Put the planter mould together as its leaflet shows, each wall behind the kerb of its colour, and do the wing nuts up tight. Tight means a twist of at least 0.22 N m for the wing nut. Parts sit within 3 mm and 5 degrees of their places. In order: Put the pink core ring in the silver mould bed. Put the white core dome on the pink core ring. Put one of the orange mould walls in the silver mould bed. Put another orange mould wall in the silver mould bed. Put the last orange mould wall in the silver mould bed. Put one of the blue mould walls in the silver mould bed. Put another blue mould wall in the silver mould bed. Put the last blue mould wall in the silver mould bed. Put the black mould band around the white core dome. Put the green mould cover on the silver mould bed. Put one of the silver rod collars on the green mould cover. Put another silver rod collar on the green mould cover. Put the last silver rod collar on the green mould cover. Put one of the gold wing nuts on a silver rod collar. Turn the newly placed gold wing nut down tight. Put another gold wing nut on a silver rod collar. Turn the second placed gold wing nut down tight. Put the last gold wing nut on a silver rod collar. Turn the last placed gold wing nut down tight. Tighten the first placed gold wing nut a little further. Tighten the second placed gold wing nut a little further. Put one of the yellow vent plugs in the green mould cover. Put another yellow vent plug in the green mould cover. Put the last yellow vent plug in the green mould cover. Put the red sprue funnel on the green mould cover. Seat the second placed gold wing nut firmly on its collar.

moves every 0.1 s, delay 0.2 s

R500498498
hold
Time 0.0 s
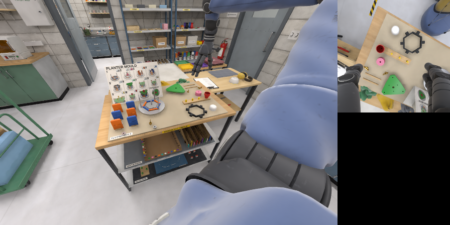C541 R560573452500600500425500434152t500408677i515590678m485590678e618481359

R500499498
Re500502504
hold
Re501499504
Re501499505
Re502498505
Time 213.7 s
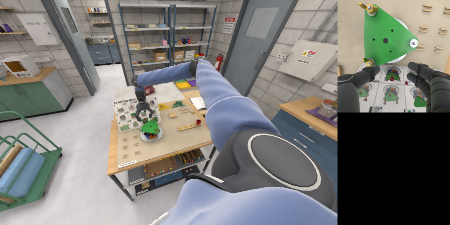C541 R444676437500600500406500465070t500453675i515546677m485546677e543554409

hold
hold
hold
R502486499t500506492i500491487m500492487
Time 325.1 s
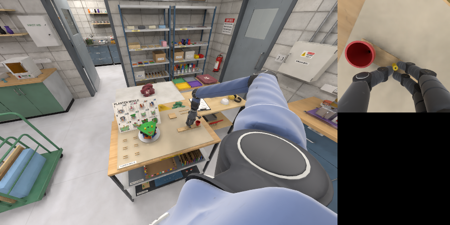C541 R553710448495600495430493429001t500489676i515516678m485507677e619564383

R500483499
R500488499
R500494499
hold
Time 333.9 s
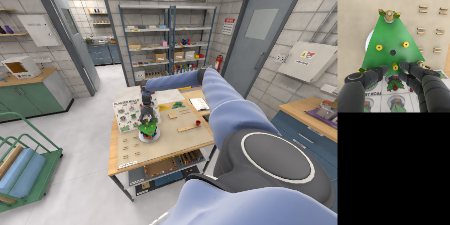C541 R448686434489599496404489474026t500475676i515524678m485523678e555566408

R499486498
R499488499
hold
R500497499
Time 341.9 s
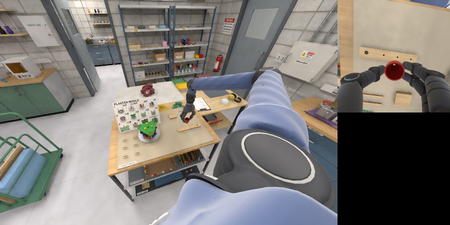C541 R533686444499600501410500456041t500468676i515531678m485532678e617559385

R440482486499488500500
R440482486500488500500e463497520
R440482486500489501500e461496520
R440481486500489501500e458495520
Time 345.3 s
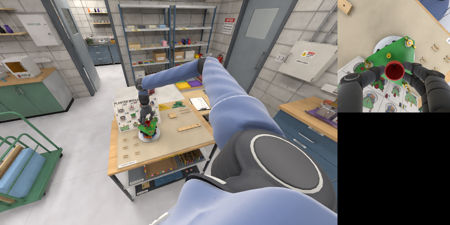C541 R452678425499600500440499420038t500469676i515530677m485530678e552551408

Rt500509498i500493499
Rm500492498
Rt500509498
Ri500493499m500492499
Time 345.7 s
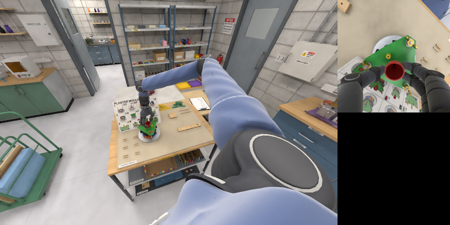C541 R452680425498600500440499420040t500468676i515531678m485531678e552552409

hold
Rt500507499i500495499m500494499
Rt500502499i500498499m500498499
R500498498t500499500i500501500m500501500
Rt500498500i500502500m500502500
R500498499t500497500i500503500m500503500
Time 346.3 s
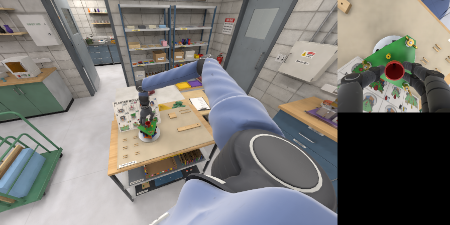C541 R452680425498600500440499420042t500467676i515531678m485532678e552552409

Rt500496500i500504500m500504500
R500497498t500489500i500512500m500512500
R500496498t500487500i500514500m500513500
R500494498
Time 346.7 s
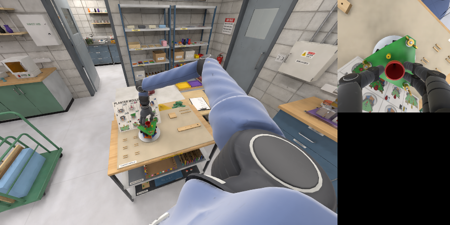C541 R452680425498600500440499420050t500463677i515535678m485536678e552552408

R500486498
R500476498501500499500t500498500i500502500
R501464495e503483499
R501456490e506478498
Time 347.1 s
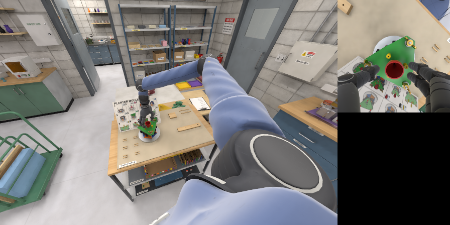C541 R452676424499600500440499420073t500451677i515548678m485547678e553550408

R504455485
R506458480
R506466480e506479497
R505475482e501476497
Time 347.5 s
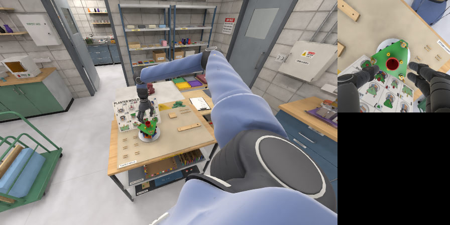C541 R454655419499600501440500420074t500451677i515548678m485547678e558540407

R503482485499500499500e499479497
R503488489e499487498
R502493494e499495499
hold
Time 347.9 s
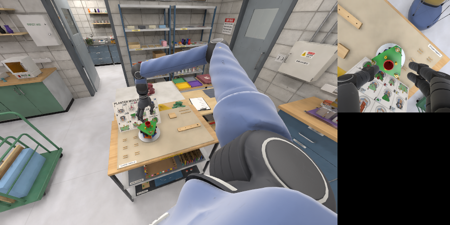C541 R455648414499600501440500420074t500451677i515548678m485547678e559531406

hold
hold
hold
hold
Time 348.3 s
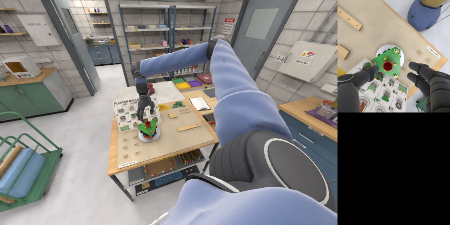C541 R456648413500600500440500420074t500451677i515548678m485547678e559531406

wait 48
Rt500499500m500501500
Rt500493502i500506501m500507501
Rt500480504i500520503m500516502
Rt500469503i500528502m500531502
Rt500468498i500534498m500531499
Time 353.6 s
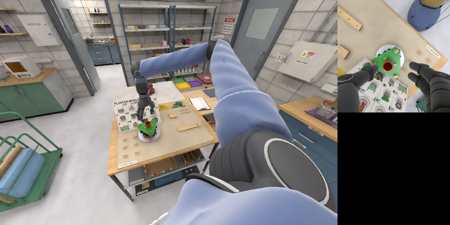C541 R456648413500600500440500420091t500442679i515556680m485555680e559531406

Rt500478496m500521498
Ri500513497m500513497
Rt500495499i500505499
hold
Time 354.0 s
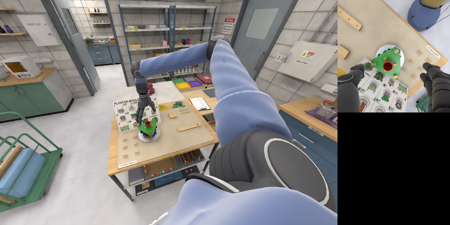C541 R456648413500600500440500420152t500410677i515589678m485586679e559531406

R500499500500501500500t500504500i500495500m500496500
R502505507500507500500t500512500i500488500m500488500
R505514516500514500500i500488500m500488500
R507522525501525500500t500509499i500489499m500489499
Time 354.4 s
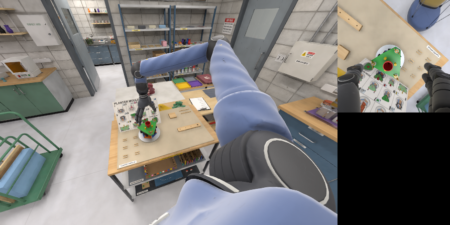C541 R456650416500600500434500425141t500417677i515581678m485580679e559532406

R509527531501535500500t500507500i500489500m500489500e501518502
R509529534501541500500t500507500i500489500m500488500e501519502
R509528533501543500500t500507500i500488500m500488500e499523503
R509527531501540501500t500507499i500488500m500488500e501521502
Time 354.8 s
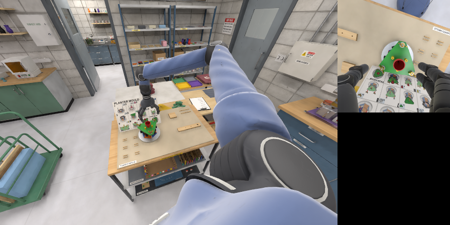C541 R459660428500600500408500461121t500425677i515569678m485568678e559538407

R509525529501533501500t500507499i500488500m500488500
R507519523501523500500t500508500i500488500m500488500
R504513515501514500500t500509500i500488499m500488498
R502513507t500510500i500488494m500488492
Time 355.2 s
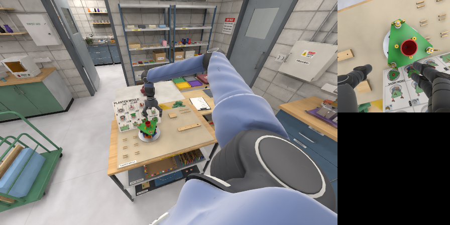C541 R463671441501600499401501511097t500434677i515554678m485553678e558546407

R501514501t500510500i500488488m500488487
R500512498501500501500t500510500i500487484m500488485
R500509498t500510498i500489488m500489490
R501505498501500500500t500512491i500490494m500490495
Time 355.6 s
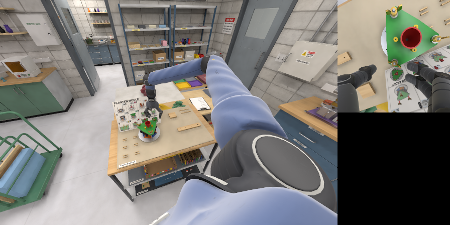C541 R464678443500600500401500516064t500448677i515535663m485534663e558549408

R500501498t500512485i500498498m500498498
Rt500512485i500496500m500497500
Rt500510491i500497500m500498500
Rt500508496
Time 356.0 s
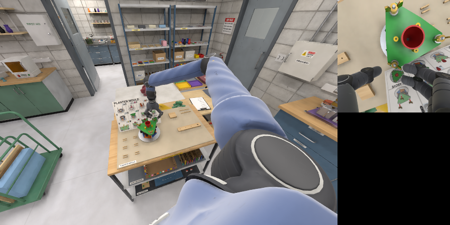C541 R464679443500600501401500516044t500463662i515529660m485529660e558550408

Rt500505500i500499500m500499500
Rt500496503i500497499m500497499
Rt500502500i500499500m500499500
R500499499
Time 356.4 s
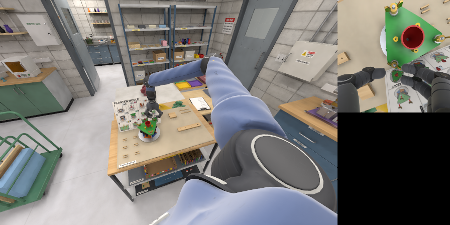C541 R464679443500600501401500516035t500469660i515526660m485526660e558550408

R499505499i500501500m500501500
R499511499i500501500
R499513499
R500512498
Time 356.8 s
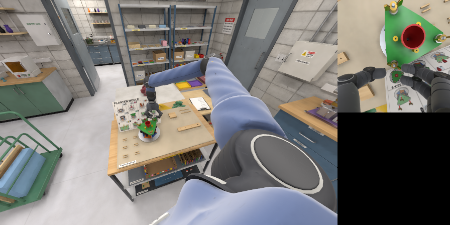C541 R463682443500600501401500516032t500472659i515526660m485526660e557552408

R500511498e494506502
R500507498
R500502498
R501500498
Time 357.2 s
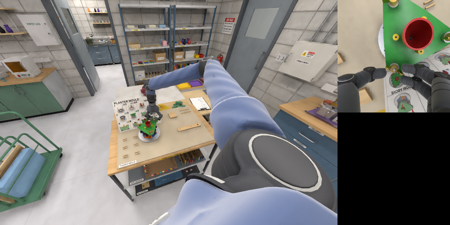C541 R463688443500600501401500516032t500472659i515526660m485526660e555555408

hold
hold
Rt500505500i500495500m500495500
hold
Ri500495500m500495500
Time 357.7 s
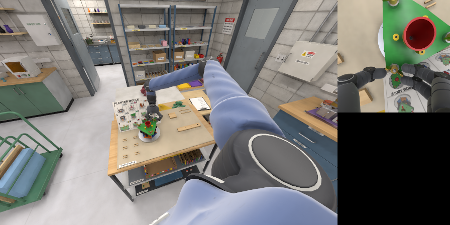C541 R463688443500600501401500516032t500472659i515526660m485526660e555555408

Rt500503500i500495500m500495500
Ri500495500m500495500
Rt500503500i500495500m500495500
Rt500504500i500495500m500495500
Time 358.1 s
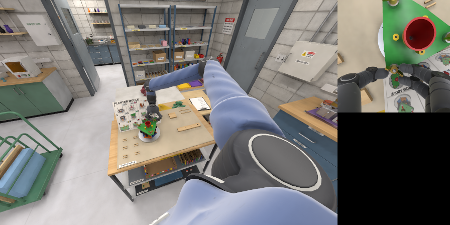C541 R463688443500600501401500516020t500478659i515520660m485520660e555555408

Rt500504500i500499500m500495500
Rt500504500i500501500m500495500
Rt500504500m500495500
Rt500499500m500495500
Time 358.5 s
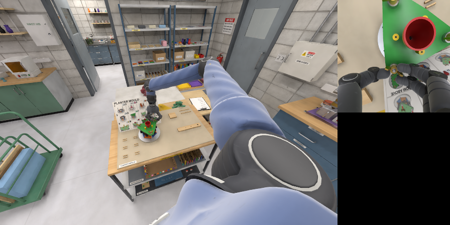C541 R463688443500600501401500516011t500482659i515517660m485513660e555555408

Rm500495500
Rt500503498i500496499m500499499
Rt500507496i500494497m500498497
Rt500509496i500493497m500497497
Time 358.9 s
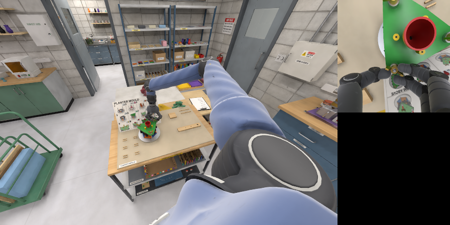C541 R463688443500600501401500516008t500482659i515517660m485508660e555555408

R500498498500506500500
R501498498500517500500t500505497m500499500
R501498499500519500500t500506497
R500498498500510500500t500505497i500494497
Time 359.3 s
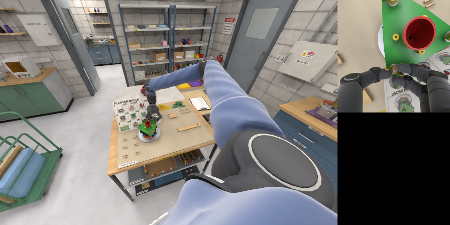C541 R464688443500600501404500527004t500485658i515517660m485506657e556556408

R499498498500503500500t500506497i500493497m500499500
Rt500507496i500492496
Rt500508496i500491496m500498499
Rt500509494i500490495m500497498
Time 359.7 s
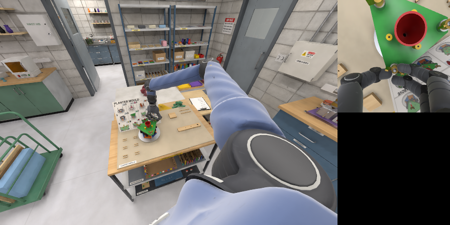C541 R464688443500600500406500535003t500485658i515517660m485504657e556557408

Rt500511494i500489494m500497498
R499498498500505500500t500511493i500488494m500497498
R499498498500513500500t500512493i500487494m500497499
R499498498500514500500e498504500
R499498498501508500500
hold
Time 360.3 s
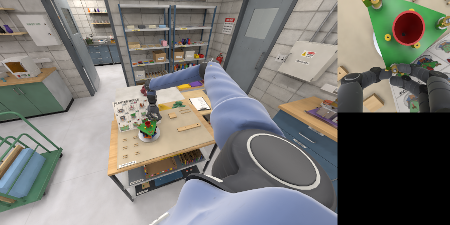C541 R464689443500600500411500546001t500485658i515517661m485501655e557558408

hold
Rt500510495i500489495m500499500
R499497499t500503499i500496499
Rt500499500i500501500m500501500
Rt500498500i500502500m500503500
R499497498t500496500i500504500m500504500
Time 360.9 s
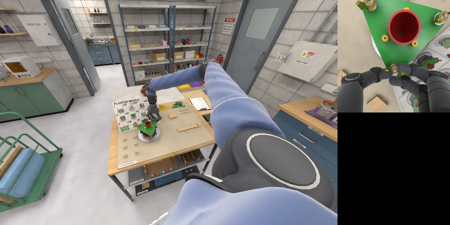C541 R464689443500600500412500547001t500485659i515517661m485500655e557558408

R499494498t500495500i500506500m500505500
R499484498t500487500i500512499m500516502
R499472498t500478501i500519503m500521503
R501459494t500478500i500523502m500518503
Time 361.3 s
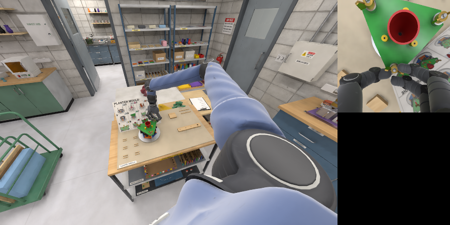C541 R464687442500600500412500547013t500479660i515522661m485508656e558557407

R503455490t500489500i500512501m500516503
R505456485t500500501i500500497e512480498
R506460481t500505500i500493497m500507501e511479497
R506467481t500505499e508481497
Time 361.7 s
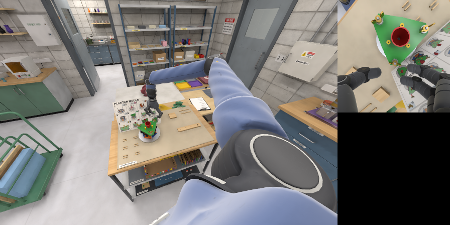C541 R466668438499600501412499548050t500462660i515538661m485530660e564550407

R505476482e507482497
R503481486i500498500e503484498
R503488489
R502493493
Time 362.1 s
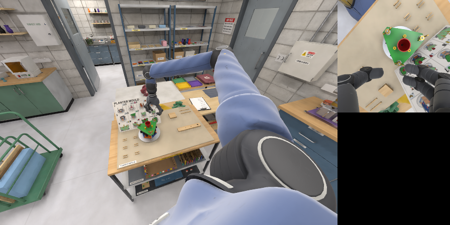C541 R467657433499600501413499548045t500465659i515533660m485532660e568540405

hold
hold
hold
hold
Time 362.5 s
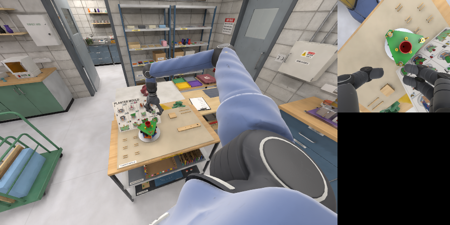C541 R468656431500600501413500548044t500466659i515533660m485532660e569539405

hold
hold
hold
hold
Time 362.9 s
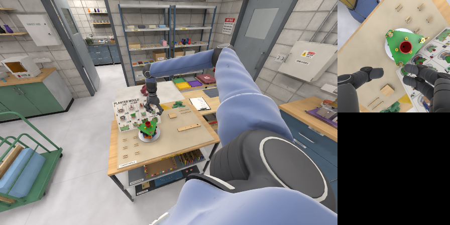C541 R468656431500600501413500548044t500466659i515533660m485532660e568539405

hold
hold
hold
hold
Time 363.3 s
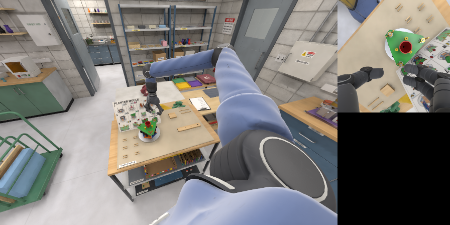C541 R468656431500600501413500548044t500466659i515533660m485532660e568539405

done
